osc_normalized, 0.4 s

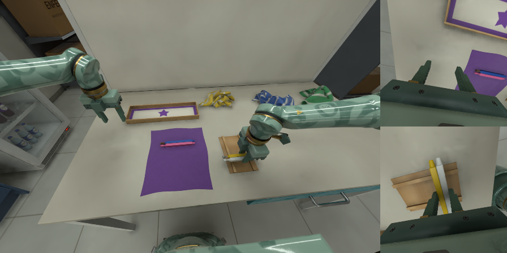R 395 -243 848, 0 0 -100, -100 0 0, 26. L 563 262 940, 0 0 -100, 0 -100 0, 60. Base. Head -6 49. Camera 170 -8 1308, 66 -6 -75, -10 -100 0

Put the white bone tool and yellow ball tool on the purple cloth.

[0.075, 0.170, 0.097, 0.000, 0.000, 0.000, 0.62, 0.000, 0.000, 0.000, 0.000, 0.000, 0.000, -0.09, 0.000, 0.000, 0.000, 0.000, 0.000]
